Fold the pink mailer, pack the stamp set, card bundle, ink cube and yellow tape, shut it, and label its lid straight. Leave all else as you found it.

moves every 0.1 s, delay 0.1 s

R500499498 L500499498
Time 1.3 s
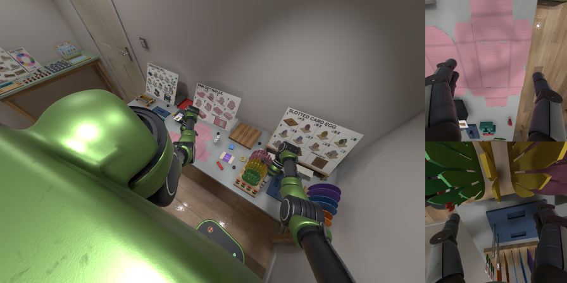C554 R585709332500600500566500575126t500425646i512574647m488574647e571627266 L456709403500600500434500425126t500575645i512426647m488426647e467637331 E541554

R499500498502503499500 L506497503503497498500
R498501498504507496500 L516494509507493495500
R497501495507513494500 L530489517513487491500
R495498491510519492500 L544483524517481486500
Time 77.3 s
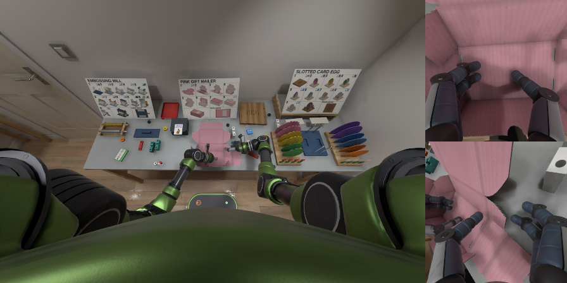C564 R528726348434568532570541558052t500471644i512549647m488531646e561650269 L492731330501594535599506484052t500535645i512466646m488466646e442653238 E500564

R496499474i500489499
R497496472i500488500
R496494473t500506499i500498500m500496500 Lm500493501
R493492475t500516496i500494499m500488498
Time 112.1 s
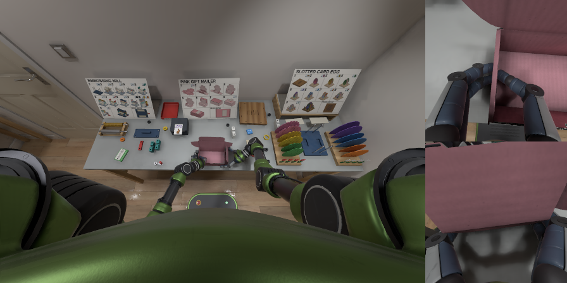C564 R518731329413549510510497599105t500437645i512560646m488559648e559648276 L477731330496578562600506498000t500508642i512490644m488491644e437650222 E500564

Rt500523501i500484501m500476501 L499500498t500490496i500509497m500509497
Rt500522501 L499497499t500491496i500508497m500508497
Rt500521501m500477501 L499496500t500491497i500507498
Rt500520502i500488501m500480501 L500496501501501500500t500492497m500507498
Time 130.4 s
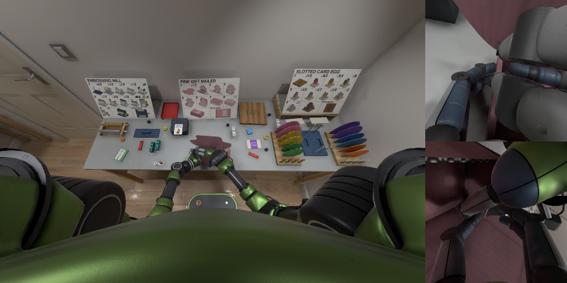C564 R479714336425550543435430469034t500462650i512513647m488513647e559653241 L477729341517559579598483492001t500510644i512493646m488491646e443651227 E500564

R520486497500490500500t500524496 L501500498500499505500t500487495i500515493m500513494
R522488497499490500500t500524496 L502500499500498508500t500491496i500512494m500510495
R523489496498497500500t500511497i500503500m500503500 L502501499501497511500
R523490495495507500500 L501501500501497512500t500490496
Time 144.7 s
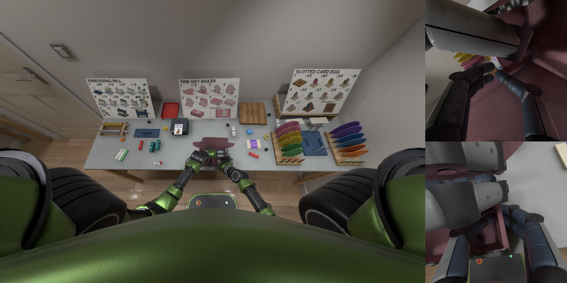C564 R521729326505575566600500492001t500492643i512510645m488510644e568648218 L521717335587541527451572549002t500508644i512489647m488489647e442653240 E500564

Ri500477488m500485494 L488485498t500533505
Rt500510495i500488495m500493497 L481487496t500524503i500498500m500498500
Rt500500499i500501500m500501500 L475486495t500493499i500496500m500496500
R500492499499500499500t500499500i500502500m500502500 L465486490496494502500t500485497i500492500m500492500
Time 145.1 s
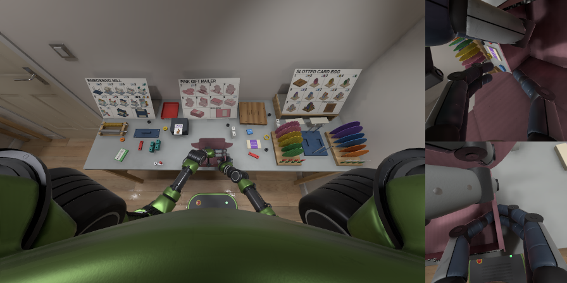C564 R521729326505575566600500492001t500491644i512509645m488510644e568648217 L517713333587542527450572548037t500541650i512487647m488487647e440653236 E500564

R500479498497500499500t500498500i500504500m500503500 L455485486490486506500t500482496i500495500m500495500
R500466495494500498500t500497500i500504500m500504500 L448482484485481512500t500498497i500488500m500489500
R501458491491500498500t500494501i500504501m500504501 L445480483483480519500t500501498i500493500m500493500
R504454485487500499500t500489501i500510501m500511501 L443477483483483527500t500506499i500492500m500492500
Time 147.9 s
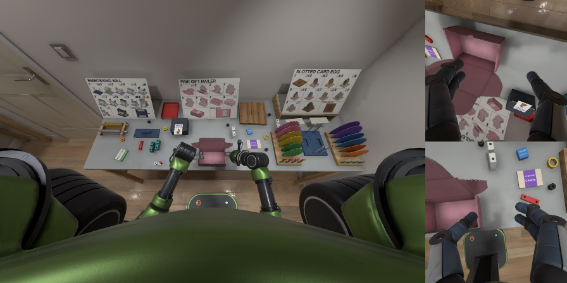C564 R537692325510586550599490497066t500458645i512541646m488540647e560646211 L468697318527592527405529494111t500565646i512437647m488437647e437651226 E500564

R537468531511496485500 L431514526500473513500
R533471525509497486500 L429512523499474513500
R527476518506497488500 L427509520499474513500
R517484510504499492500 L426507516499475512500
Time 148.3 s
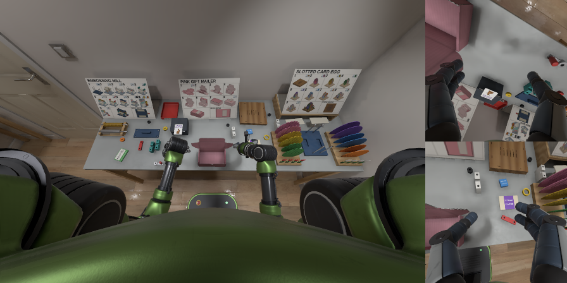C564 R549681335520576561597474500066t500458645i512541646m488541647e556648216 L445702326505595532407517466112t500565646i512436647m488436647e442652230 E500564

R509492504 L426506512499476512500
L425503509499477511500
R501499499 L425499507498479510500
L424497508499481508500
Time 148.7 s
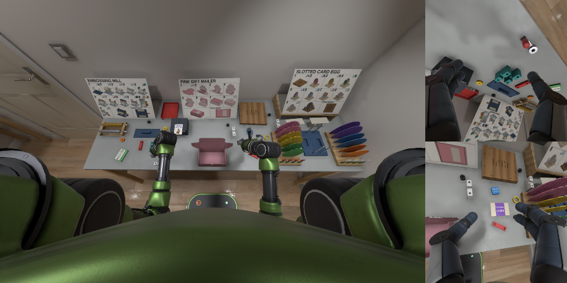C564 R553678338525573564595468500066t500458645i512541646m488541647e555649218 L421704331485594529419505442112t500565646i512436647m488436647e445653239 E500564

L424497511499484507500
L425495516499487505500
L427492519499490503500
L427491518499490500500
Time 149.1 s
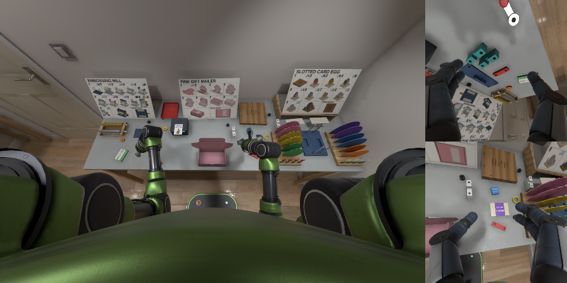C564 R553678338525573564595468500066t500458645i512541646m488541647e555649218 L396703335473593524431499428112t500565646i512436647m488436647e444653250 E500564

L425492515497489496500
L423495510495486492500
L421496504494483488500
L422493496492480483500
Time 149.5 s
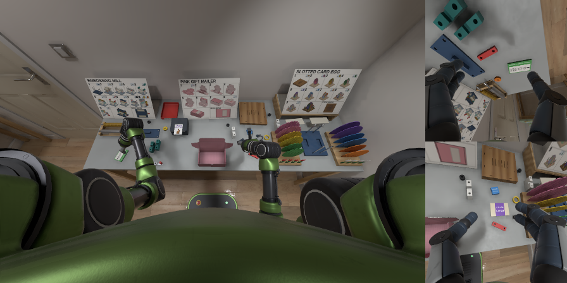C564 R553678338525573564595468500066t500458645i512541646m488541647e555649217 L372701340474595518440499420112t500565646i512436647m488436647e434650267 E500564

L424488488492478480500
L435483483493479480500
L450481482494483483500
L470485486497489489500
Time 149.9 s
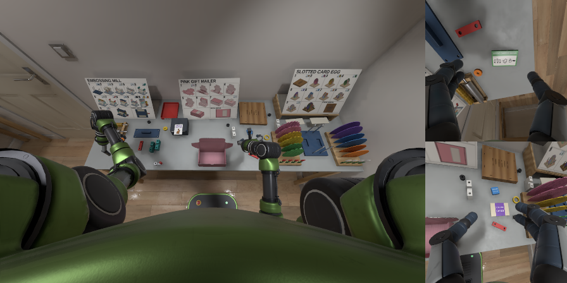C564 R553678338525573564595468500066t500458645i512541646m488541647e556649217 L348699337492600505461501408112t500565646i512436647m488436647e414638283 E500564

L486490492
hold
hold
hold
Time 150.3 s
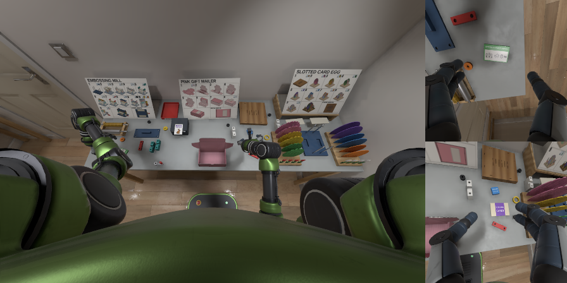C564 R554677338525573564595468500066t500458645i512541646m488541647e556649217 L340696334501600502470502405112t500565646i512436647m488436647e405632288 E500564

hold
hold
hold
L502498499
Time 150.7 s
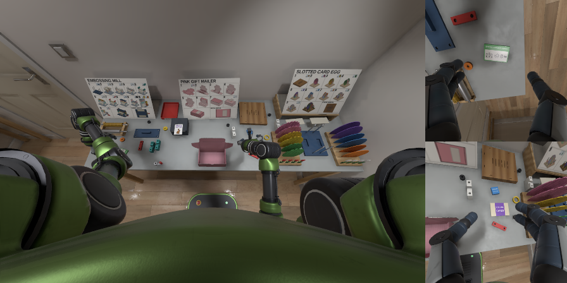C564 R553678338525573564595468500066t500458645i512541646m488541647e556649217 L340696334501600502470502405112t500565646i512436647m488436647e404632288 E500564

L502498499
hold
hold
R501500499
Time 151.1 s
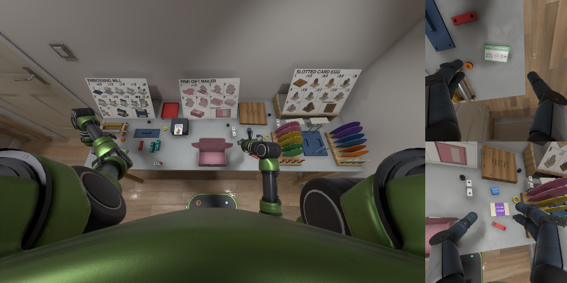C564 R553678338525573564595468500066t500458645i512541646m488541647e556649217 L340695334501600502470502405112t500565646i512436647m488436647e405632287 E500564

R501504499e500505501 L501503499e499503501
R501512499e500512501 L501511499e499511501
R501521499e500520500 L501520499e499519501
R501529499e500525500 L501528499e499524502
R501531499e500527500 L501530499e499526501
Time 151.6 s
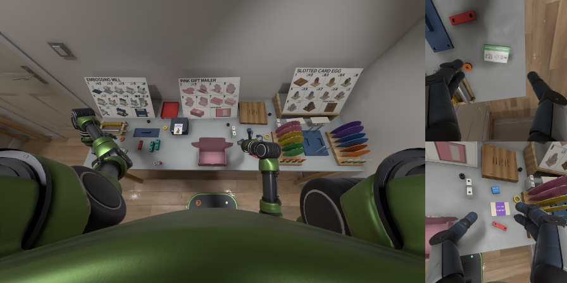C564 R553678338525573564595468500066t500458645i512541646m488541647e556649217 L340696334501600502470502405112t500565646i512436647m488436647e404632288 E500564

R501530499e500527500 L501529499e499526501
R501528499e500527500 L501527499e499526501
R501526499e500527501 L501525499e500526501
R501525499e500527501 L501525499e500526501
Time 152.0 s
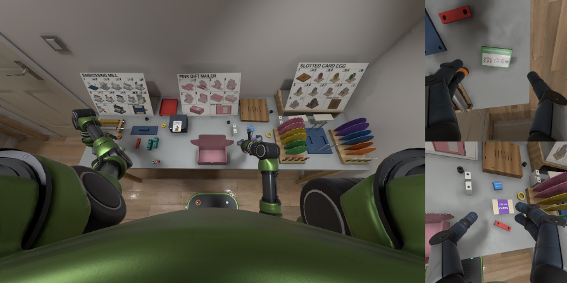C564 R554679338525573564595468500066t500458645i512541646m488541647e556649217 L340697334501600502470502405112t500565646i512436647m488436647e404632288 E500564

R501523499e500527501 L501523499e500526501
R501517499e500526502 L501517499e500525501
hold
hold
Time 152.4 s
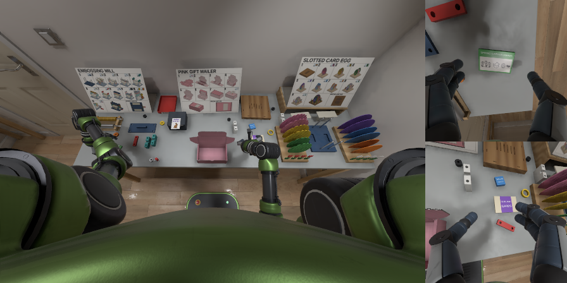C564 R553679338525573564595468500066t500458645i512541646m488541647e556649217 L340697334501600502470502405112t500565646i512436647m488436647e404632288 E500564

hold
hold
R501501499 L498518501
L496535503499501500500
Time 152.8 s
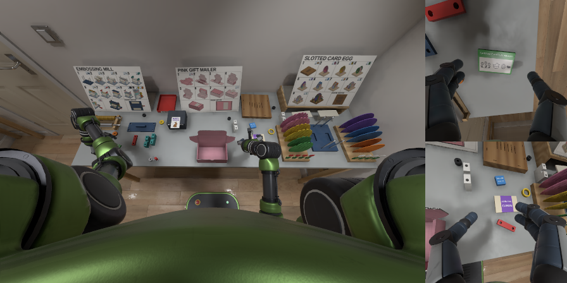C564 R554677338525573564595468499066t500458645i512541646m488541647e556649217 L340695334501600502470502405112t500565646i512436647m488436647e405632288 E500564

L496542503
L498536502
L500525500501500501500
L500515500
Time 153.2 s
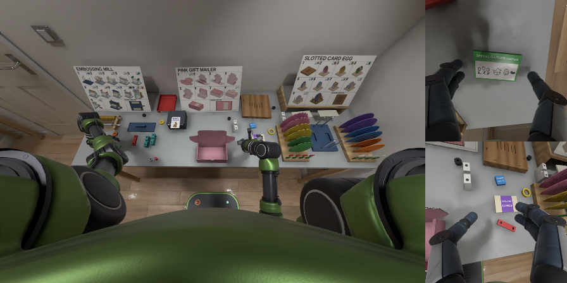C564 R554677338525573564595468500066t500458645i512541646m488541647e556649217 L339707335501600501469501405112t500565646i512436647m488436647e401627291 E500564

L501508499
hold
hold
Lt500496500i500503500m500503500
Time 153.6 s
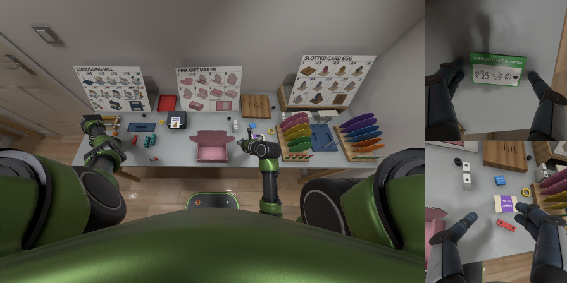C564 R553678338525573564595468499066t500458645i512541646m488541647e555649217 L338710336500600501469501405113t500566645i512436647m488436647e400626293 E500564

Lt500488500i500511500m500511500
Lt500487500i500512500
Lt500486501i500512500m500512500
Lt500491501i500505500m500506500
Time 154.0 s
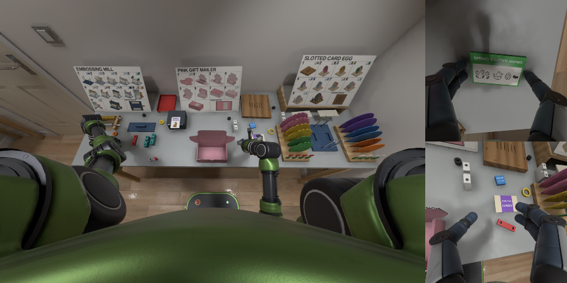C564 R553678338525573564595468500066t500458645i512541646m488541647e555649217 L338710336500600502469502405098t500559645i512444646m488443647e400626293 E500564

Lt500494501i500504501
Lt500493501i500504501m500504501
hold
Lt500493501
L501501498i500504500m500503500
L501497498
L502491498
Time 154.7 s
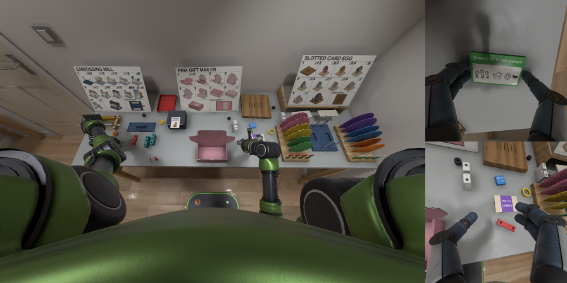C564 R553678338525573564595468500066t500458645i512541646m488541647e555649217 L338710336500600501469501405089t500554645i512448647m488448647e400626293 E500564

L502483499t500494500i500503500m500503500
L502469499i500504500
L502453498500500500500
L502453498t500496500m500504500
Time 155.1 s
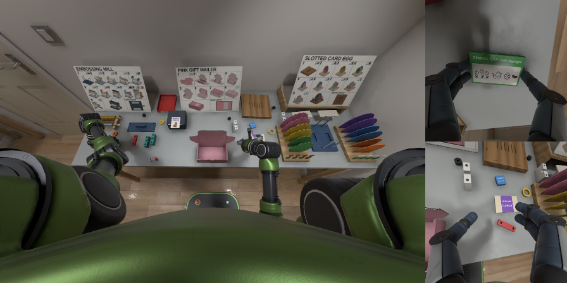C564 R554677338525573564595468500066t500458645i512541646m488541647e556649217 L339706335501600502469502405086t500552645i512448647m488448647e402629290 E500564

L502467498
hold
hold
L501498499
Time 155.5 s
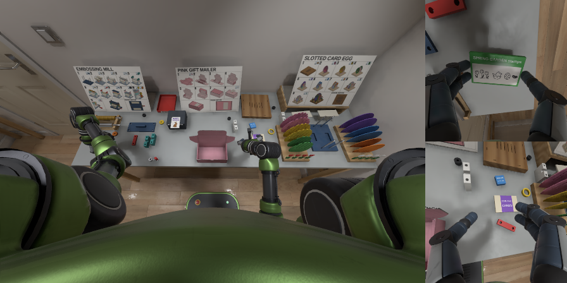C564 R553677338525573564595468500066t500458645i512541646m488541647e555649217 L339694335500600502469502405086t500552645i512449646m488449647e403631289 E500564

hold
R501499499
R501496499e500497501 L501495499e500496500
R501490499e500491501 L501489499e500490500
R501482499e500483501 L501481499e500482500
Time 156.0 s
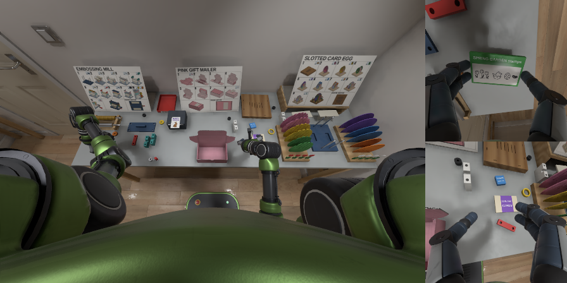C564 R553677338525573564595468500066t500458645i512541646m488541647e556649217 L339694335501600501469502405086t500552645i512449646m488449647e404631289 E500564

R501475499e500477501 L501474499e500476500
R501468499e500474502 L501467499e500473500
R501467499e500473502 L501466499e500472500
R501469499e500473502 L501468499e500472500
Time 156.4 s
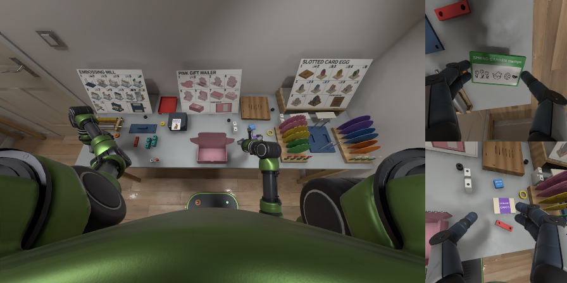C564 R554677338525573564595468500066t500458645i512541646m488541647e556649217 L339693335501600501469502405086t500552645i512449646m488449647e404631288 E500564

R501471499e500473501 L501471499e500472500
R501472499e500473501 L501472499e500472501
R501472499e500473501 L501471499e499472501
R501473499e500473501 L501471499e500472501
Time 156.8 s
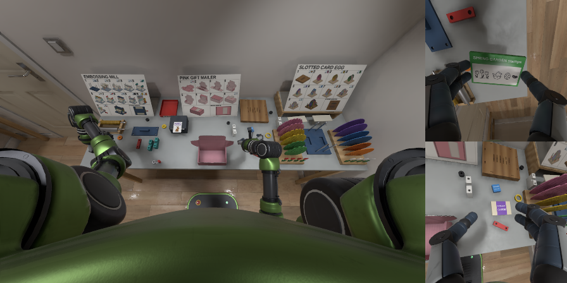C564 R553676338525573564595468500066t500458645i512541646m488541647e556649217 L339692335501600501469502405086t500552645i512449646m488449647e404631288 E500564

R501473499e500473501 L501472499e500472501
R501473499e500473501 L501472499e500472500
R501473499e500473501 L501472499e500472500
R501473499e500473501 L501472499e500472500
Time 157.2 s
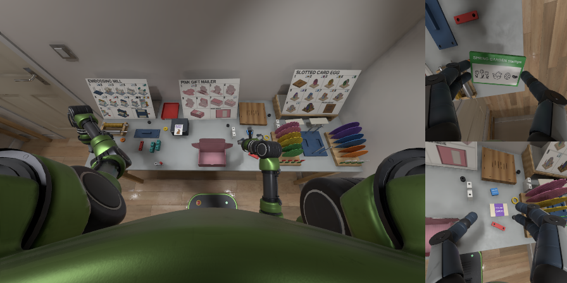C564 R554676338525573564595468500066t500458645i512541646m488541647e556649217 L339692335501600501469502405086t500552645i512449646m488449647e404631288 E500564

R501473499e500473501 L501472499e500472500
R501476499e500473500 L501475499e499472501
R501482499e500475499 L501481499e499474501
hold
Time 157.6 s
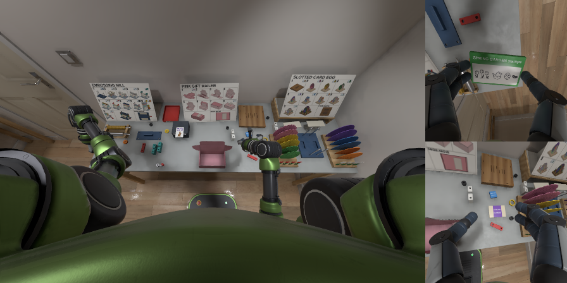C564 R553676338525573564595468500066t500458645i512541646m488541647e556649217 L339692335501600501469502405086t500552645i512449646m488449647e404631288 E500564

hold
hold
hold
R513488504503498495500 L507507496500499503500
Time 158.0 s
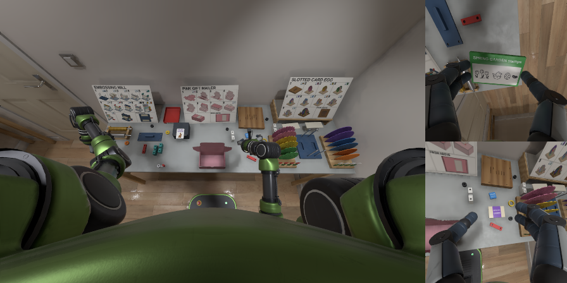C564 R553678338525573564595468500066t500458645i512541646m488541647e556649217 L339694335501600501469502405086t500552645i512449646m488449647e404631289 E500564

R525478509505496490500 L515518493500497505500
R534471512506494485500 L526532489500495509500
R535472513506494484500 L534539489500494511500
R526481509504496488500 L546539495500497511500
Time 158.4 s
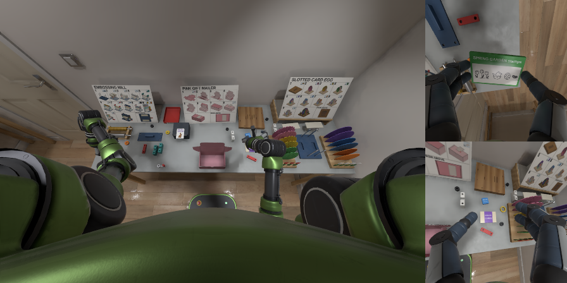C564 R561671341530566569590457502066t500458645i512541646m488541647e554649219 L344701333495600501473500404086t500552645i512449646m488449647e408634286 E500564

R515489505 L555533504501501508500
L562525511502506505500
L565520514503509503500
L567517513504510502500
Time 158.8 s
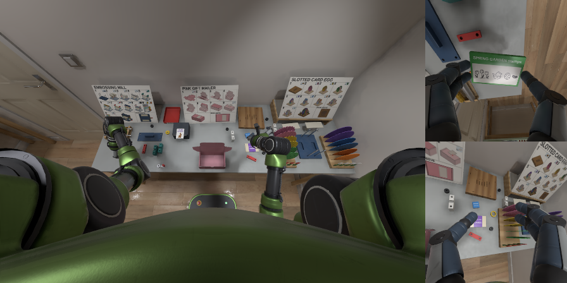C564 R566667343533562571587450503066t500458645i512541646m488541647e553650222 L361712335485599502471498404086t500552645i512449646m488449647e420642280 E500564

L569515511504511501500
L569512508504512500500
L569509505503512499500
L568506502503513499500
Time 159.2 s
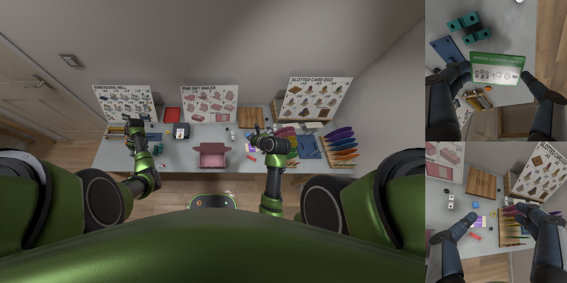C564 R565667343533562571587450503066t500458645i512541646m488541647e553650222 L383717339484598508459501409086t500552645i512449646m488449647e432648273 E500564

L568504500503513498500
L569503497503514498500
L569502494503515497500
L568500489503515497500
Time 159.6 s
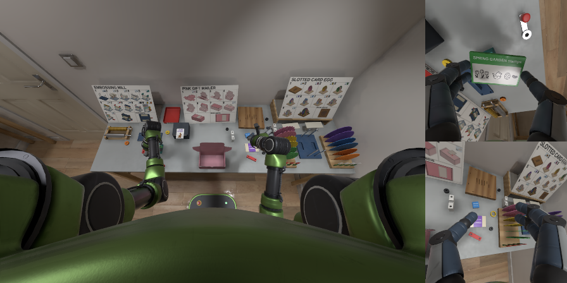C564 R565667343533562571587450503066t500458645i512541646m488541647e553650222 L405718339487598513446504416086t500552645i512449646m488449647e440651264 E500564

L566497485503516496500
L565495481503516496500
L564494478502517496500
L564495475502518496500
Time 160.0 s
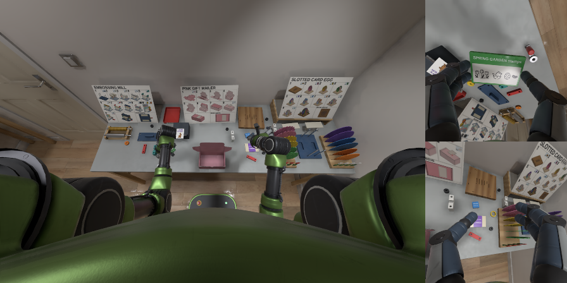C564 R565667343533562571587450503066t500458645i512541646m488541647e553650222 L427718335493598518432509427086t500552645i512449646m488449647e445653253 E500564

L563495473501518496500
L562494471501519495500
L561493469500520495500
L559495468500522496500
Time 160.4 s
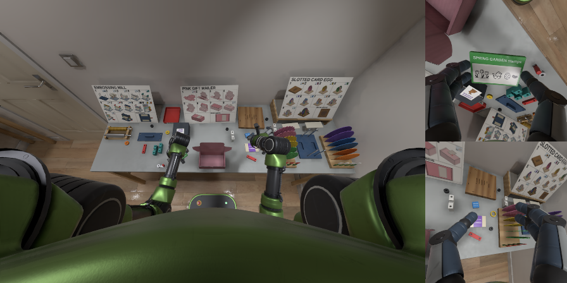C564 R565667343533562571587450503066t500458645i512541646m488541647e553650222 L448716327501598520419513443086t500552645i512449646m488449647e445653243 E500564

L558498469499524496500
L559504476498525497500
L560509485497525498500
L563513495497524500500
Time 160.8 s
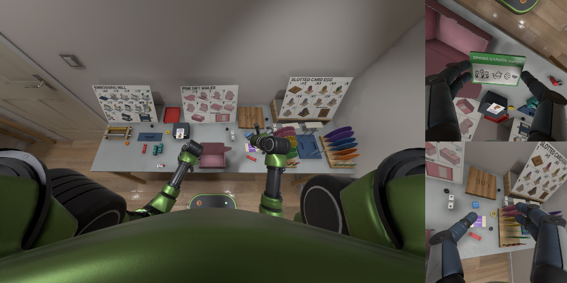C564 R565667343533562571587450503066t500458645i512541646m488541647e553650222 L468716318509598518407515466086t500552645i512449646m488449647e441653237 E500564

L565516503496524502500
L566519509495523504500
L562522514493521506500
L546524518491515507500
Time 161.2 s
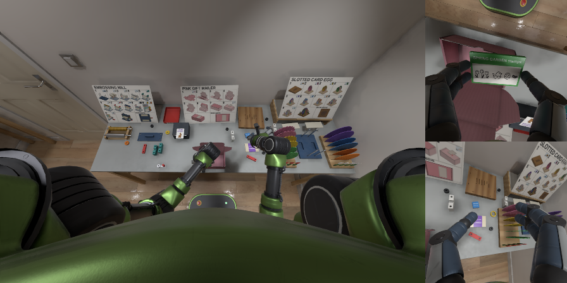C564 R565667343533562571587450503066t500458645i512541646m488541647e553650222 L489722318510599511401511491086t500552645i512449646m488449647e446653246 E500564

L527523521491509507500
L510515516493504505500
L502507509
R499499498
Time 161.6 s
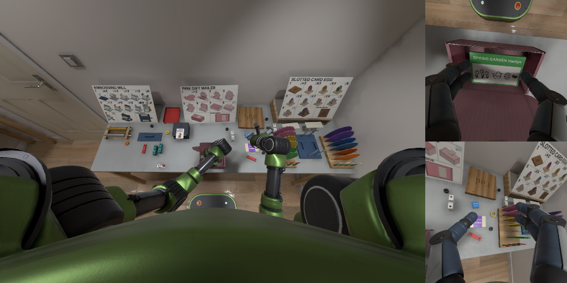C564 R565668343533562571587450503066t500458645i512541646m488541647e552650222 L497729324503600500400503501086t500552645i512449646m488449647e458651260 E500564

hold
hold
hold
hold
